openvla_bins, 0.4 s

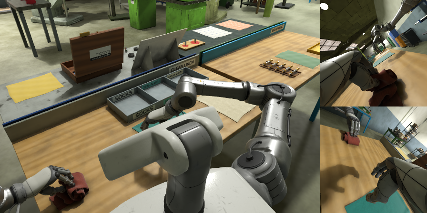R -15 126 936, 1 82 57, -98 -11 19, 59, tips 12 13 134, 25 88 136, 7 88 135, -12 89 131. L -329 281 825, 46 37 81, -55 83 -7, 6, tips 16 -33 135, 27 -54 136, 7 -56 137, -12 -53 132. Base. Camera 755, -1 -82 -58

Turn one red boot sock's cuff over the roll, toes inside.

128 128 128 128 128 128 146 128 128 128 128 128 128 128 128 128 128 128 128 119 137 126 133 130 123 1 128 128 128 128 128 128 128 128 128 128 128 128 128 128 128
